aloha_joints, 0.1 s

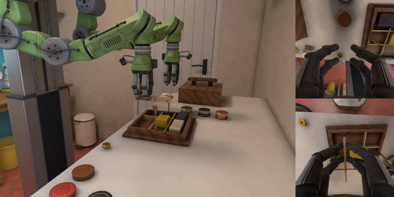R joints -20 -15 73 56 118 151 44, 472 -54 144, 0 1 -100, -6 100 1, 0, tips 19 -8 146, 18 8 146, -18 9 146, -18 -7 147. L joints 2 -16 88 36 53 -138 144, 508 211 151, 0 0 -100, 6 -100 0, 25, tips 18 21 147, 18 -21 146, -18 -21 146, -18 21 147. Torso joints 836. Base. Camera 763 -740 333, -36 90 -26, 93 37 0
[0.028, -0.280, 1.540, 0.626, 0.920, -2.412, 2.519, 0.20, 0.018, 0.021, 0.147, 0.018, -0.021, 0.146, -0.018, -0.021, 0.146, -0.018, 0.021, 0.147, -0.349, -0.254, 1.280, 0.971, 2.052, 2.637, 0.766, 0.00, 0.019, -0.008, 0.146, 0.018, 0.008, 0.146, -0.018, 0.009, 0.146, -0.018, -0.007, 0.147, 0.836, 0.000, 0.000, 0.000]

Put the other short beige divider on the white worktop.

[-0.020, -0.304, 1.511, 0.680, 0.918, -2.412, 2.566, 0.20, 0.018, 0.021, 0.147, 0.018, -0.022, 0.146, -0.018, -0.021, 0.146, -0.018, 0.021, 0.146, -0.251, -0.343, 1.387, 0.937, 2.067, 2.617, 0.686, 0.00, 0.019, 0.001, 0.142, 0.018, -0.005, 0.140, -0.018, -0.004, 0.140, -0.018, 0.006, 0.140, 0.843, 0.000, 0.000, 0.000]
